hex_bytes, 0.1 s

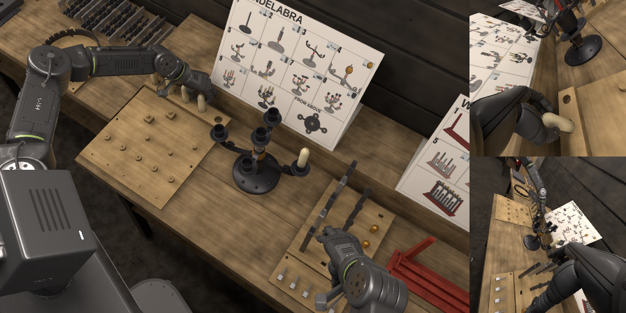R 189 866 220, 0 100 0, -18 0 98, 81, tips 13 -10 103, 18 89 104, 3 89 105, -11 90 102, -24 88 86. L -92 1110 774, 2 99 10, -100 1 9, 26, tips 13 -21 104, 20 -59 105, 5 -60 105, -8 -34 55, -18 -33 49. Base. Camera 1190, 1 89 46, 100 -1 0

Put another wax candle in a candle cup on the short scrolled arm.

800800800800800800000800800800800800800800800800800800800800800800800800800800800800BCE80482F8018017AD7FE80079D7FE80080080080680080C800800800
